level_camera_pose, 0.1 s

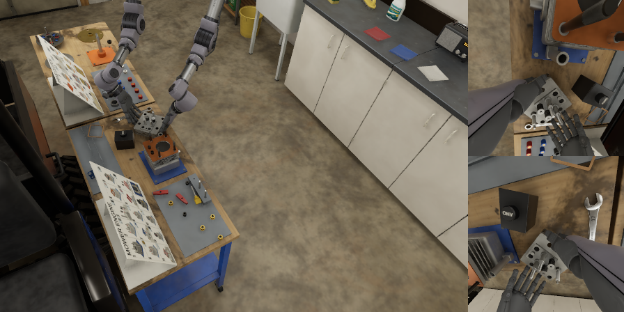R -352 1147 1145, 95 17 -26, -17 98 5, 29, tips 55 104 75, 30 144 97, 5 153 102, -20 144 98, -44 122 85. L -293 1148 1128, -95 17 25, -17 -98 5, 30, tips 55 -104 75, 30 -143 97, 5 -153 102, -20 -144 98, -44 -122 86. Base. Camera 1256, 7 78 62, 100 -9 0
R412787536595517474483598505029t500500500i500500500m500500500r500500500l500500500 L427787532405517525483402505030t500500500i500500500m500500500r500500500l500500500 B500500500

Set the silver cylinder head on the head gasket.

R413787536595517474483598505029 L426787532405518525483402505030
